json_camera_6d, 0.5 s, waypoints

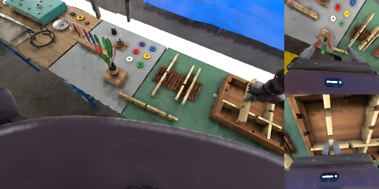R 540 30 620, 0 42 91, 85 47 -22, 12. L -111 -302 468, 0 43 91, 99 15 -7, 110. Base. Camera 660, 0 -42 -91
{"right": {"position": [0.540, 0.030, 0.620], "rotation": [0.519, -0.775, 0.362, 0.855, 0.469, -0.222], "gripper": 0.012}, "left": {"position": [-0.111, -0.302, 0.468], "rotation": [0.165, -0.893, 0.419, 0.986, 0.149, -0.071], "gripper": 0.110}, "base": [0.000, 0.000, 0.000]}

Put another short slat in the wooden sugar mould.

{"right": {"position": [0.540, 0.032, 0.631], "rotation": [0.519, -0.775, 0.362, 0.855, 0.468, -0.222], "gripper": 0.000}, "left": {"position": [-0.111, -0.302, 0.468], "rotation": [0.166, -0.892, 0.421, 0.986, 0.150, -0.070], "gripper": 0.110}, "base": [0.000, 0.000, 0.000]}
